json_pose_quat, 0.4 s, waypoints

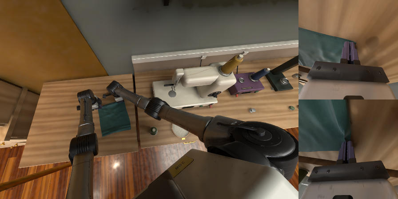R 571 -5 19, -15 4 -99, 95 -26 -15, 2. L 620 170 19, -14 4 -99, 95 -27 -15, 2. Base. Head -34 69. Camera 206 -31 780, 30 -20 -93, -56 -83 0
{"right": {"position": [0.571, -0.005, 0.019], "rotation": [0.061, -0.792, -0.605, 0.047], "gripper": 0.002}, "left": {"position": [0.620, 0.170, 0.019], "rotation": [0.059, -0.794, -0.603, 0.045], "gripper": 0.002}, "base": [0.000, 0.000, 0.000], "head": [-0.595, 1.200]}

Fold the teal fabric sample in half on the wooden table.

{"right": {"position": [0.582, -0.009, 0.017], "rotation": [0.062, -0.792, -0.606, 0.047], "gripper": 0.000}, "left": {"position": [0.630, 0.167, 0.017], "rotation": [0.059, -0.794, -0.604, 0.045], "gripper": 0.000}}
